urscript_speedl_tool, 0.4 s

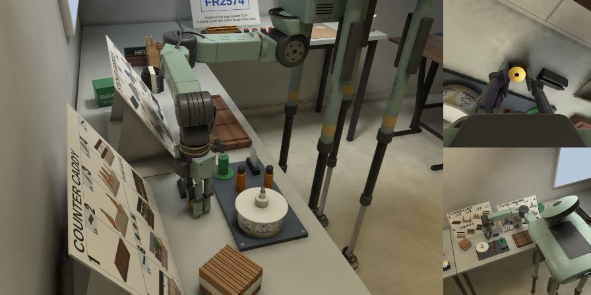R -50 587 663, 0 100 0, -66 0 75, 30. Base. Camera 612, 1 55 84, 100 -2 0

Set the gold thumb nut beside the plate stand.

speedl(in_tool([0.001, -0.001, 0.012, 0.00, 0.00, 0.00]), a=5)
rq_move(212)
set_base([0.000, 0.000, 0.000])
